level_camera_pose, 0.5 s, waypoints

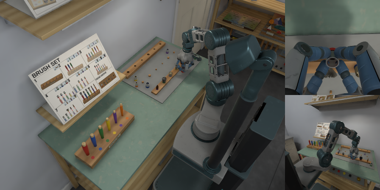R 281 1111 1192, 0 100 1, -99 0 -11, 19, tips 0 -18 157, 18 0 156, 0 20 157, -20 0 156. Base. Camera 1184, 0 76 65, 100 0 0
R570778548500600501401500489019t500500500i500500500m500500500r500500500 B500500500

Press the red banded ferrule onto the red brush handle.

R561765536500600500403500475004t500517491i478500488m500474484r525500486
